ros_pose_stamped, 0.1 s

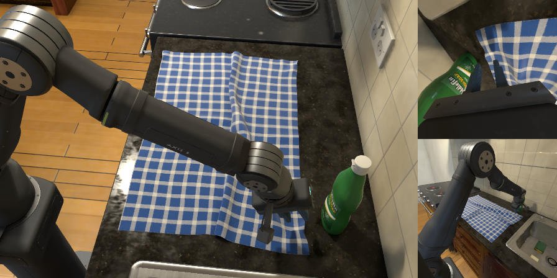R -7 -705 52, 10 -44 -89, 3 90 -44, 28. Camera -415 -554 790, 63 6 -77, 10 -100 1
pose: {position: {x: -0.0067, y: -0.7054, z: 0.0525}, orientation: {x: 0.001, y: 0.973, z: -0.226, w: 0.053}}
gripper: {position: 0.0279}

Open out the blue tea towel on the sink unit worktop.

pose: {position: {x: -0.0061, y: -0.6827, z: 0.0657}, orientation: {x: 0.000, y: 0.976, z: -0.212, w: 0.047}}
gripper: {position: 0.0428}
